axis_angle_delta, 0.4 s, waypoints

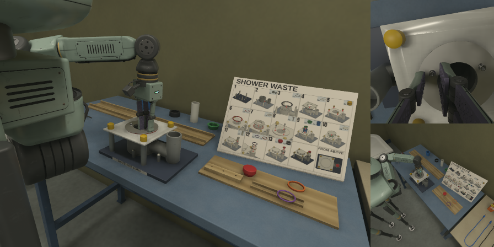R 555 39 970, 0 0 -100, 16 99 0, 20. Base. Camera 40 -398 1252, 81 46 -37, 52 -85 7

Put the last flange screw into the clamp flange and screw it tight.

position: -0.1 0.5 0.0; rotation: 0.00 0.00 1.00 55.3
base: 0.0 0.0 0.0
